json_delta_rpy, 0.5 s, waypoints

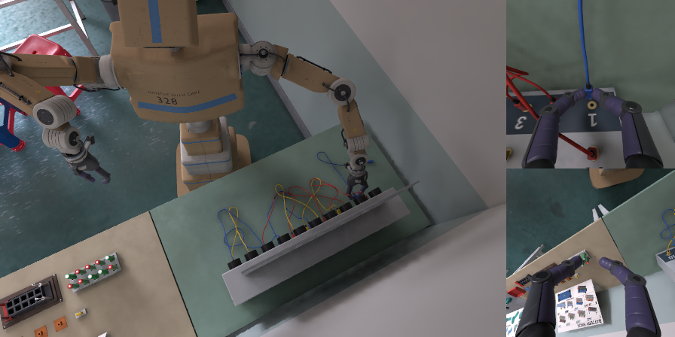R 361 -303 1167, 20 -4 -98, 26 97 1, 25, tips 0 -21 146, 0 21 147. L 433 664 847, 47 16 -87, -32 95 0, 6, tips 0 9 145, 0 -13 145. Base. Camera 731 167 2144, -34 4 -94, 11 99 1

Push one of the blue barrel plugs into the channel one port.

{"right": {"position": {"x": -0.3, "y": -0.3, "z": 0.0}, "grip": 0.19, "thumb": {"thumb_x": 0.0, "thumb_y": 0.4, "thumb_z": 0.4}, "index": {"index_x": 0.0, "index_y": 0.1, "index_z": 0.0}}, "left": {"position": {"x": 27.0, "y": 13.3, "z": 4.4}, "rotation": {"roll": 0.0, "pitch": 0.0, "yaw": 0.5}, "grip": 0.00, "thumb": {"thumb_x": 0.0, "thumb_y": -16.0, "thumb_z": -8.0}, "index": {"index_x": 0.0, "index_y": 22.7, "index_z": -11.8}}}
